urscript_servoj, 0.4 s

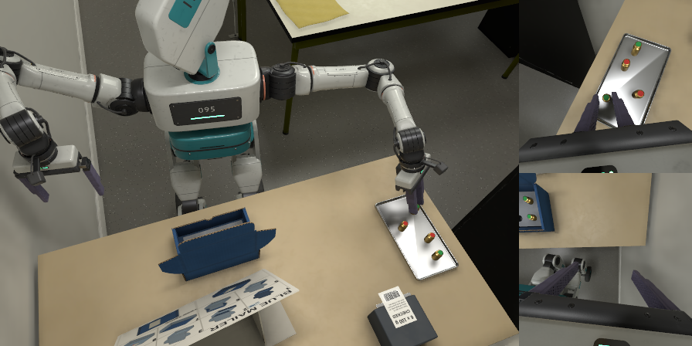R joints -7 123 30 105 -52 99 -151, 353 -366 205, 0 0 -100, 0 -100 0, 128. L joints 106 91 -98 99 -108 82 -130, 441 601 40, 31 29 -91, 67 -74 0, 31. Torso joints 205. Base. Camera 913 22 1057, -54 10 -84, 15 99 2
servoj([-0.1171, 2.1524, 0.5162, 1.8339, -0.9093, 1.7265, -2.6340]) # right
rq_move(0) # right
servoj([1.8564, 1.5899, -1.7096, 1.7360, -1.8906, 1.4390, -2.2619]) # left
rq_move(193) # left
set_torso([0.205])
set_base([0.000, 0.000, 0.0000])

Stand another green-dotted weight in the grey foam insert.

servoj([1.8546, 1.5875, -1.7091, 1.7366, -1.8929, 1.4416, -2.2509]) # left
rq_move(231) # left
set_base([0.000, 0.000, -0.0002])
